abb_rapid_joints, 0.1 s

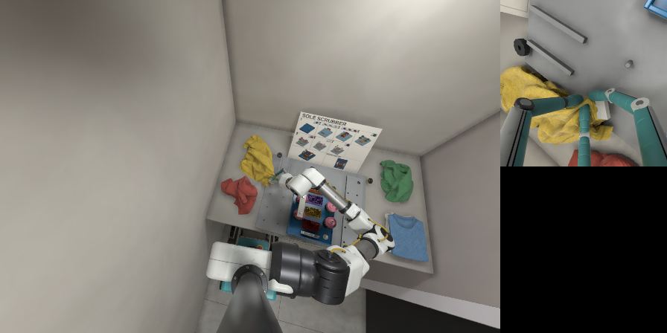R joints 30 49 -51 120 -137 66 65, 471 -69 822, 42 33 -85, -91 21 -37, 6, tips 0 -7 199, 13 7 203, -4 4 197. Torso joints 399. Base. Camera 47 1 1901, 40 7 -92, 16 -99 0
MoveAbsJ [30.2,48.8,-50.7,119.7,-137.0,66.0,65.1], vmax, fine, tool0;
g_MoveTo 6.0;
Set_thumb [0.0,-7.2,199.2];
Set_index [13.5,6.7,202.5];
Set_middle [-4.2,4.2,196.6];
Set_torso [399.3];
Set_base [0.0,0.0,0.0];

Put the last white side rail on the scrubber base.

MoveAbsJ [28.5,49.3,-50.8,121.2,-140.8,64.3,66.3], vmax, fine, tool0;
g_MoveTo 0.0;
Set_thumb [0.0,0.3,196.7];
Set_index [10.9,8.1,202.4];
Set_middle [2.6,-1.0,194.2];
Set_base [0.0,-0.1,0.0];
